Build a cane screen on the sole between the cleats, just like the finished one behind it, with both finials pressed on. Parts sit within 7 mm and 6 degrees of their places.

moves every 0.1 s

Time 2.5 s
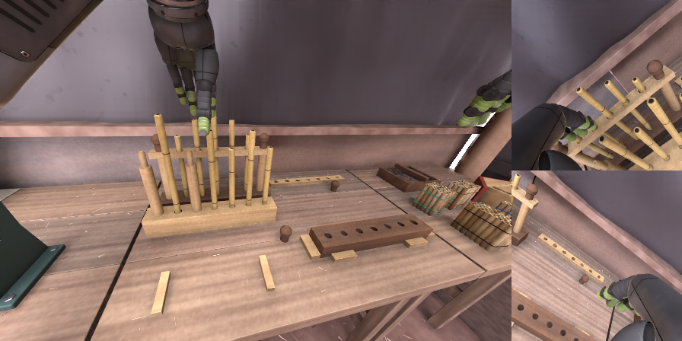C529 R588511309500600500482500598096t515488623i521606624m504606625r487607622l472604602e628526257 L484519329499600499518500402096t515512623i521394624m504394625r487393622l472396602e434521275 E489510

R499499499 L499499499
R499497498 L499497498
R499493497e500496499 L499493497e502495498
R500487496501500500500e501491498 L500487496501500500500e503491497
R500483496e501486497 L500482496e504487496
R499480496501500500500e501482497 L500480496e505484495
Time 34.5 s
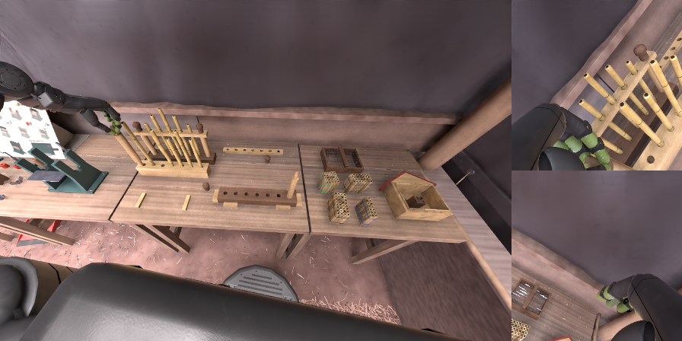C552 R618513323501600500517499598096t515488623i521606624m504606625r487607622l472604602e631528256 L388595365498600500457500410000t517456623i522444623m503440622r488429622l473427609e369555269 E510552

L558508483
L559507484
L560505485
L558503486
L557504487
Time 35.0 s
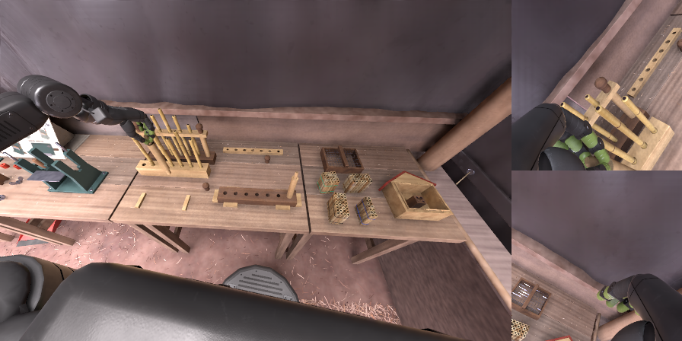C552 R618513323501600500517499598096t515488623i521606624m504606625r487607622l472604602e631528256 L417599357498600500456500410000t517456623i522445623m503440622r488429622l473427609e368555267 E510552

L555505488
L556505488
Re500500500 L556505487e508498525
L557504485
L557506485
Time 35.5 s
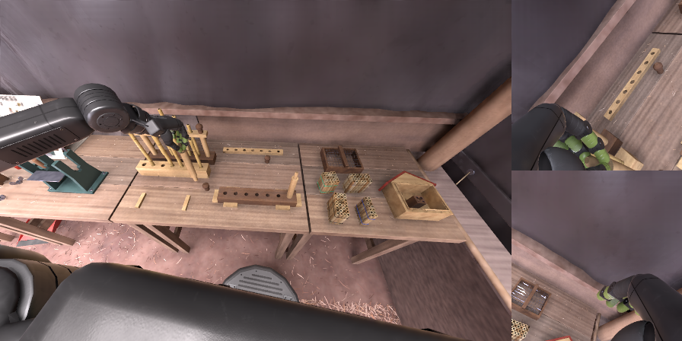C552 R618513323501600500517499598096t515488623i521606624m504606625r487607622l472604602e631528256 L443601352498600501456500410000t517456623i522445623m503440622r488429622l473427609e372554278 E510552

L557512485
L554516487
L550519488e523503540
L540520490500501499500
L526518494
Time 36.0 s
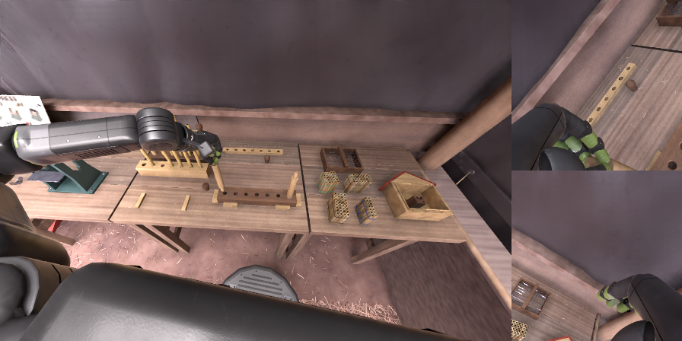C552 R618513323500600500517499598096t515488623i521606624m504606625r487607622l472604602e631528256 L468609345498600500456500410000t517455623i522445623m503440622r488429622l473427609e381556297 E510552

L512513496
L504507498500500500500
hold
hold
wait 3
L499499499
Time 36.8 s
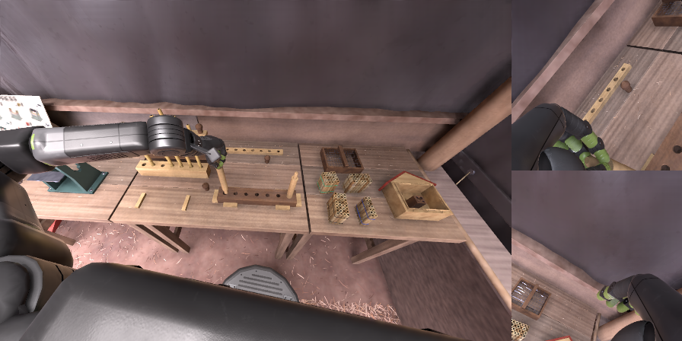C552 R618513323500600500517499598096t515488623i521606624m504606625r487607622l472604602e631528256 L472613344499600500456500410000t517455623i522445623m503440622r488429622l473427609e384558300 E510552

L498499499
hold
hold
hold
L496501504
L493503507
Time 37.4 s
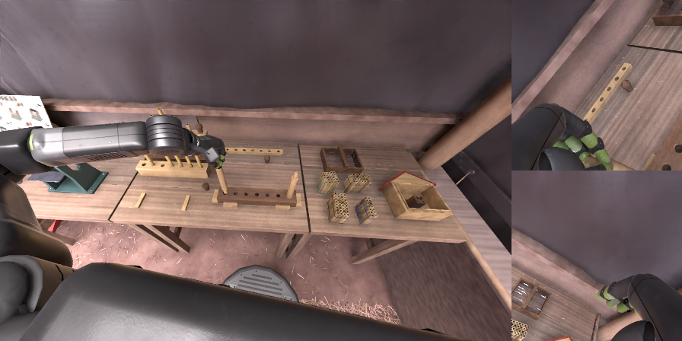C552 R618513323500600500517499598096t515488623i521606624m504606625r487607622l472604602e631528256 L470614345499600500455500410000t517455623i522445623m503440622r488429622l473427609e383558299 E510552

L494506506
L498508501
L500510499
L501511498
L502512497502500501500
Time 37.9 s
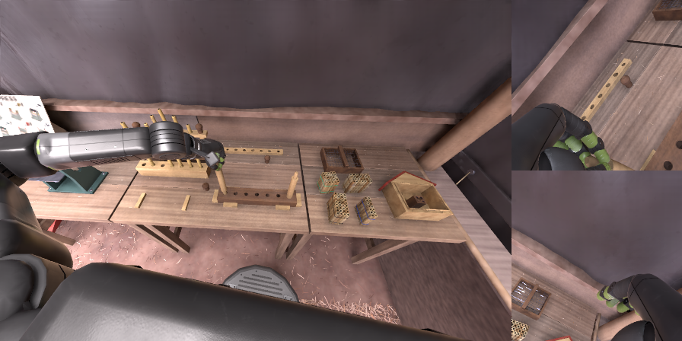C552 R618513323500600500517499598096t515488623i521606624m504606625r487607622l472604602e631528256 L470619346499600500456500410000t517455623i522445623m503440622r488429622l473427609e383559299 E510552

L503513496503500502500
L503514495503500502500
L502513495502500502500
L501507497502500501500
L500502499
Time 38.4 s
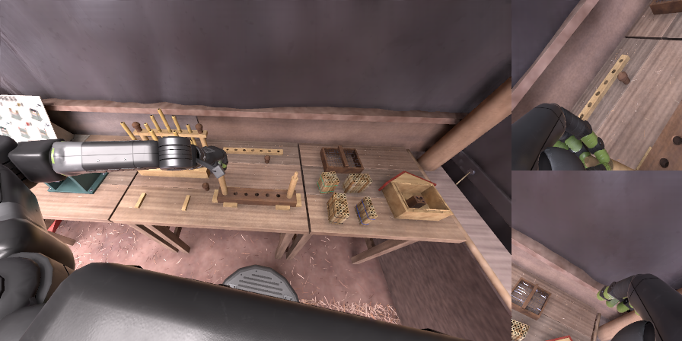C552 R618513323500600500517499598096t515488623i521606624m504606625r487607622l472604602e631528256 L471624345496600505455502411000t517455623i522445623m503440622r488429622l473427609e384563301 E510552

hold
hold
hold
Lt496508501i500496500m500496500
Lt497507500i499496500m501496499
Lt498507500
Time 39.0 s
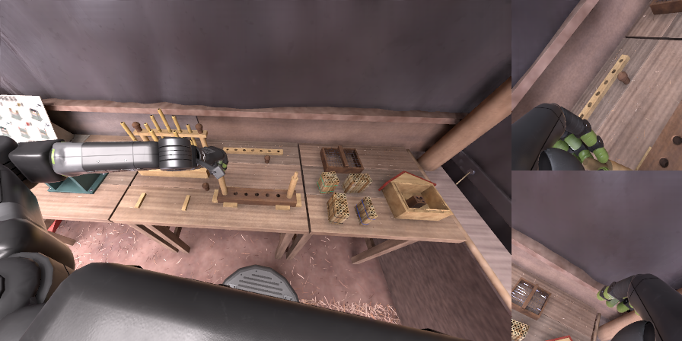C552 R618513323500600500517499598096t515488623i521606624m504606625r487607622l472604602e631528256 L471624345496600505456502410006t515461624i522442623m503437622r488429622l473427609e384563301 E510552

Lt500509500i499496499m502496499
Lt498510501i500496500m500495501
Lt496511501i500495501m500493502
Lt496507500i500492502m499493502
Lt498503500i500492502m500495502
